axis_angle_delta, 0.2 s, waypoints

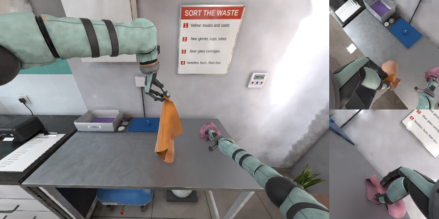R 720 -296 24, 56 9 -83, 82 13 56, 26, tips 13 20 104, 18 59 105, 4 59 105. L 510 12 426, 15 -71 -68, -5 -70 72, 1, tips 7 -27 106, 17 -40 105, 3 -42 107. Base. Head 1 27. Camera 110 2 597, 87 2 -50, 2 -100 0

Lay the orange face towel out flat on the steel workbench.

right position: -0.1 0.0 0.4; rotation: -0.10 -0.13 0.99 0.8; gripper: 3.1; thumb: -0.1 -0.5 0.0; index: 0.0 0.0 0.0; middle: 0.0 0.0 0.0
left position: 0.0 0.0 0.0; rotation: 0.24 0.81 0.54 0.2; gripper: 0.0; thumb: 0.8 -2.6 -0.9; index: 0.0 1.2 -0.5; middle: 0.1 1.0 -0.5
base: 0.0 0.0 0.0
head: 0.1 0.1
